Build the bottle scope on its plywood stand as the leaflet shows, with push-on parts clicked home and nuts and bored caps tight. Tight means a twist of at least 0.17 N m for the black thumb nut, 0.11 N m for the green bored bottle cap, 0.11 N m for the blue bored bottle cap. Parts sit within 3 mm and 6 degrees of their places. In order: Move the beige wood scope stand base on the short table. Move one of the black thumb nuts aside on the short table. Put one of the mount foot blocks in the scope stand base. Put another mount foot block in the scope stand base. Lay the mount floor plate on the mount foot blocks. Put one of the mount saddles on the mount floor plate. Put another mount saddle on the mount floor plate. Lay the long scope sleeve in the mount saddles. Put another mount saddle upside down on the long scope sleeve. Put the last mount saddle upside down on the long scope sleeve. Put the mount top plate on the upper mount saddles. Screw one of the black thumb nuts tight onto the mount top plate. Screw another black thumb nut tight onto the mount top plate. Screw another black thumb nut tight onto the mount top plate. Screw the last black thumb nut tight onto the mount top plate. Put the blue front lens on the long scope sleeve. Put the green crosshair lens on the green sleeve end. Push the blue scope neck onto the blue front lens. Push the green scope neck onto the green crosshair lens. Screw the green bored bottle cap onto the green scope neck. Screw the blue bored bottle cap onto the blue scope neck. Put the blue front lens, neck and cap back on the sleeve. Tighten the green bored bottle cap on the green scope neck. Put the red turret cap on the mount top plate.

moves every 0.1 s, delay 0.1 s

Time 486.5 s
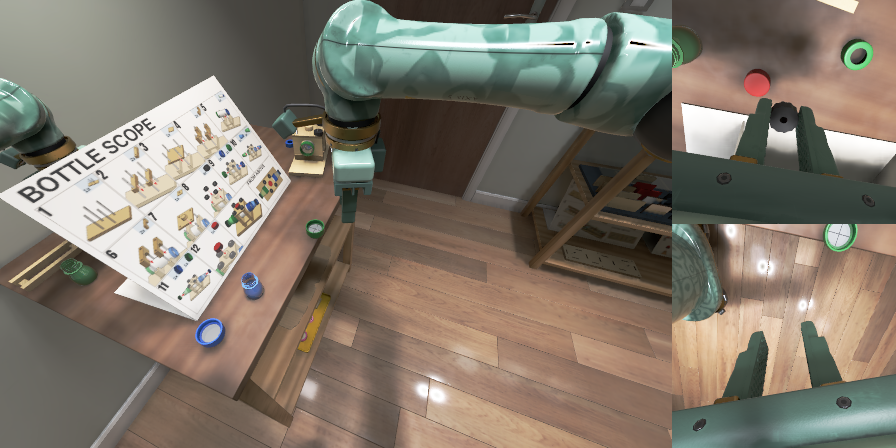C547 R502576330500600501494499600031e570521303 L383596351510600501529496596023e373546278 E503548

L497452547516499502500
L500450545519499502500
L506448542521499502500
L517445534522499502500e503486502
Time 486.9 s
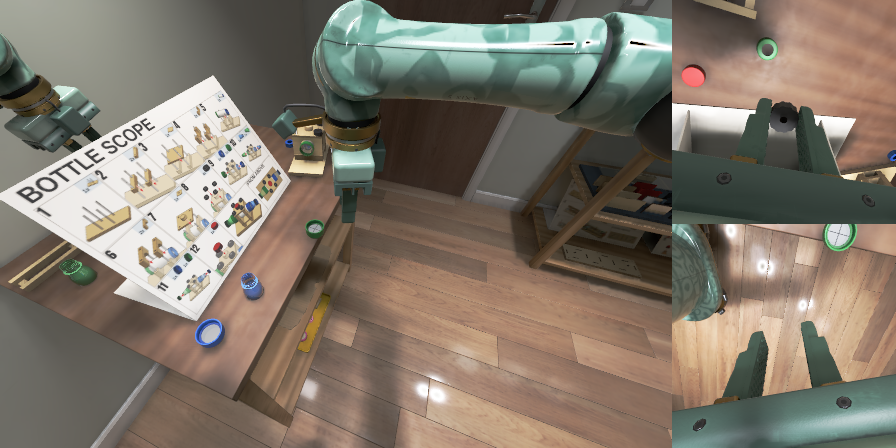C547 R502577330500600501494499600031e570520303 L382573372509596527529472591023e381539288 E503548

L528445524522499502500e497488496
L536446515521499502500e495491493
L540449508518499501500
L541452505516500501500
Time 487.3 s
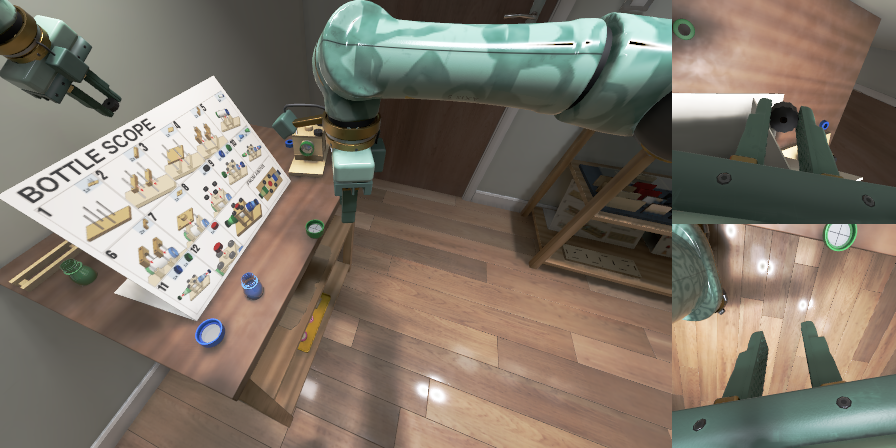C547 R502577330500600500494500600031e570521303 L394550382505583555529446579023e379534287 E503548

L539456503514500501500
L529468501510500500500
L518480501506500500500
L508490501503500500500
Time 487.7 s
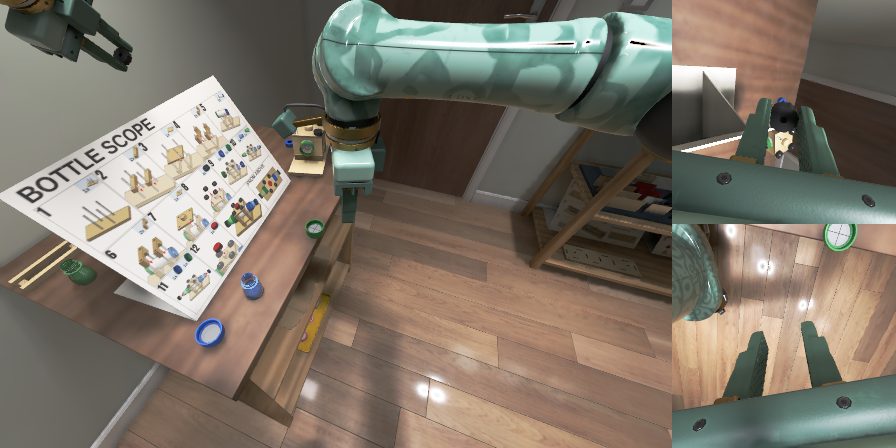C547 R502576330500600501494499600031e570520303 L408535383504573568529434569023e381531288 E503548

hold
hold
hold
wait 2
L500500499
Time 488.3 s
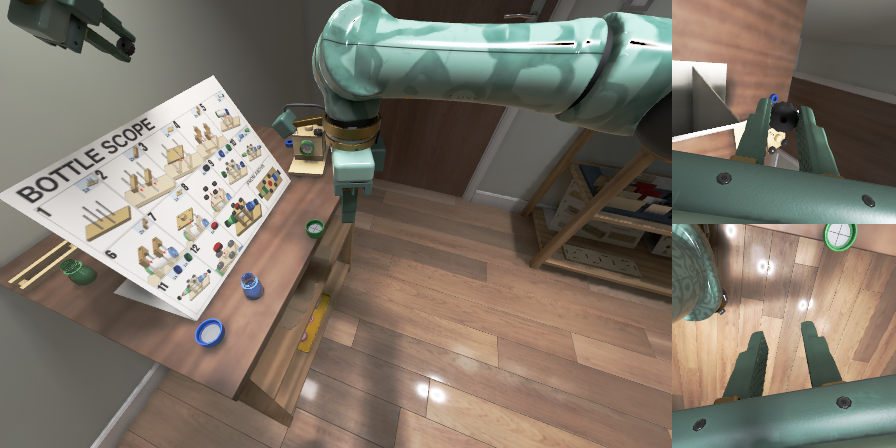C547 R502576330500600501494499600031e570520303 L410532384504571570529432567023e382531289 E503548

hold
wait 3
B501498502
B503496504
B504495506
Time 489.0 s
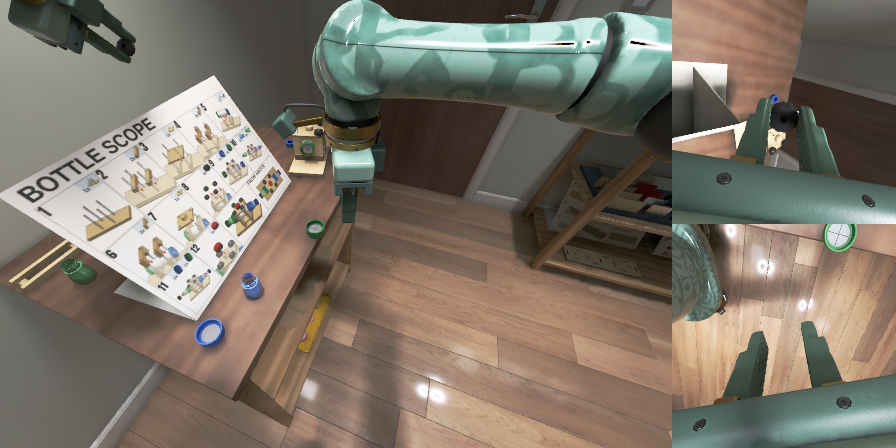C547 R502576330500600501494499600031e570520303 L410532384504571570529432567023e382531289 E503548

B505493508
B507490510
B509488512
B510487514
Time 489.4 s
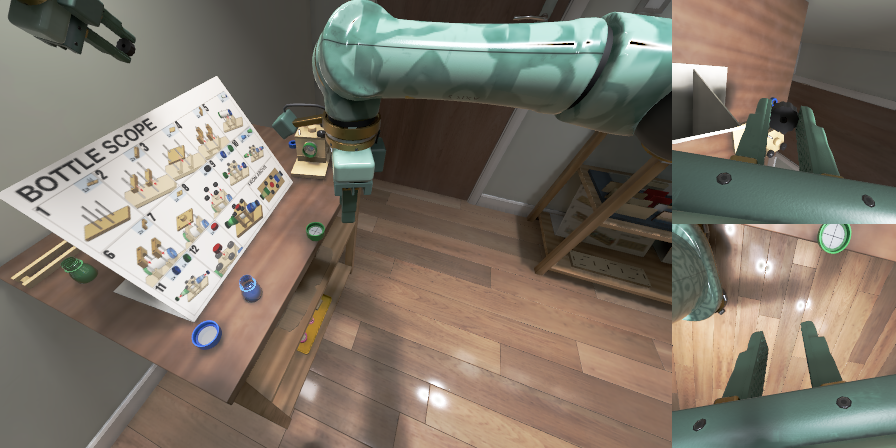C547 R502576330500600501494499600031e570520303 L410532384504571570529432567023e381531289 E503548

B511485516
B512484518
B513482520
B514480521
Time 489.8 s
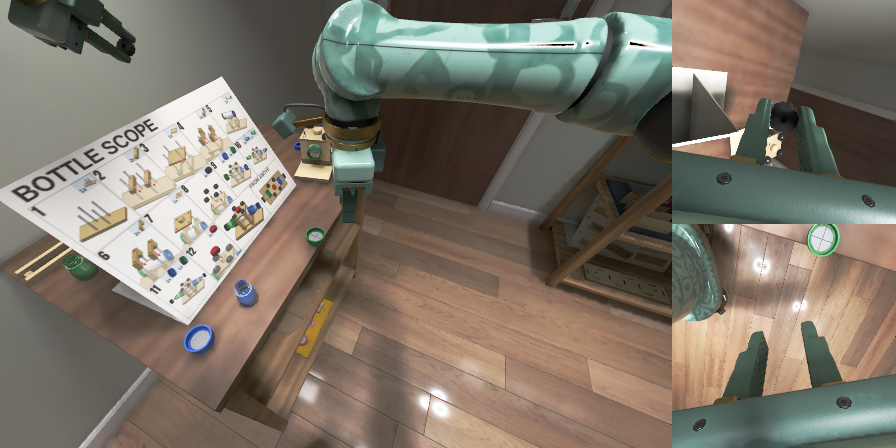C547 R502576330500600501494499600031e570520302 L410532384504571570529432567023e381531289 E503548

B515479523
B516478524
B518476525
B519475527
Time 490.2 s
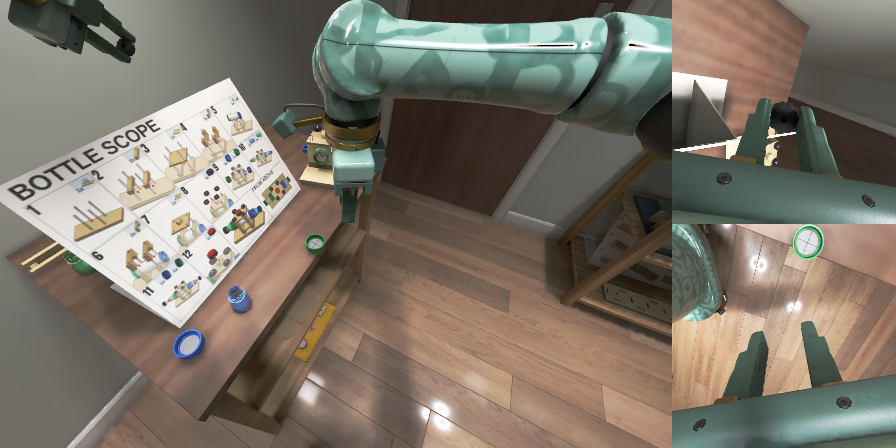C547 R502576330500600501494499600031e570520302 L410532384504571570529432567023e381531289 E503548

B519474528
B519474529
B520473530
B521471531
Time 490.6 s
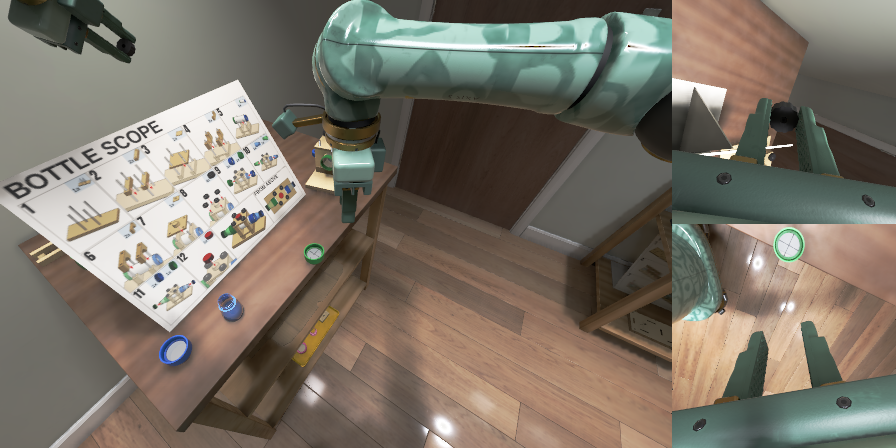C547 R502576330500600501494499600031e570520303 L410532384504571570529432567023e382531289 E503548

B522471531
B522471531
B522471532
B522470533
